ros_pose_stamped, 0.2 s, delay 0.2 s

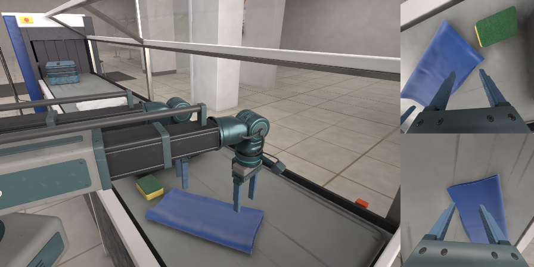R 377 -665 79, 3 -1 -100, -78 62 -3, 58. L 457 -465 79, -2 0 -100, 87 49 -2, 58. Camera -139 -611 529, 90 13 -42, 13 -99 -1
right_pose: {position: {x: 0.3769, y: -0.6645, z: 0.0787}, orientation: {x: -0.435, y: 0.900, z: -0.011, w: 0.013}}
right_gripper: {position: 0.0584}
left_pose: {position: {x: 0.4565, y: -0.4647, z: 0.0789}, orientation: {x: -0.505, y: -0.863, z: 0.004, w: 0.009}}
left_gripper: {position: 0.0578}

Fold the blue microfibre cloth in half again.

right_pose: {position: {x: 0.3691, y: -0.6487, z: 0.0786}, orientation: {x: -0.368, y: 0.929, z: -0.017, w: 0.019}}
left_pose: {position: {x: 0.4519, y: -0.4788, z: 0.0790}, orientation: {x: -0.628, y: -0.778, z: 0.011, w: 0.015}}
